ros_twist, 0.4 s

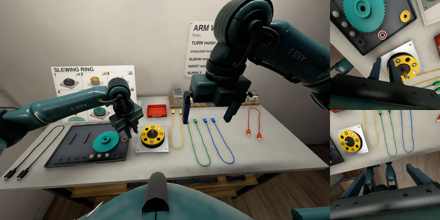R 327 -133 255, 0 0 -100, 0 -100 0, 110. L 414 117 92, 0 0 -100, 71 -71 0, 22. Base. Camera 113 -5 480, 75 -4 -66, -6 -100 0

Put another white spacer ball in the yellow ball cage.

right_twist: {linear: {x: 0.000, y: 0.000, z: 0.000}, angular: {x: 0.00, y: 0.00, z: 0.00}}
right_gripper: {position: 0.110}
left_twist: {linear: {x: -0.049, y: 0.097, z: -0.020}, angular: {x: -0.01, y: -0.01, z: -0.69}}
left_gripper: {position: 0.022}
cmd_vel: {linear: {x: 0.000, y: 0.000}, angular: {z: 0.000}}
